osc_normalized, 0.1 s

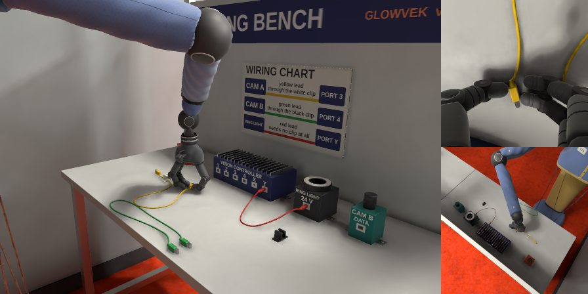R 747 -156 5, 0 0 -100, -38 92 0, 20, tips 0 -21 157, 15 23 159, -15 21 159. Base. Camera 36 -1150 518, 63 73 -28, 76 -65 1

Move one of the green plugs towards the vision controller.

[0.001, 0.001, 0.065, 0.000, 0.000, 0.000, 0.64, 0.000, 0.000, 0.000, 0.000, 0.000, 0.000, 0.000, 0.000, 0.000, 0.000, 0.000, 0.000]
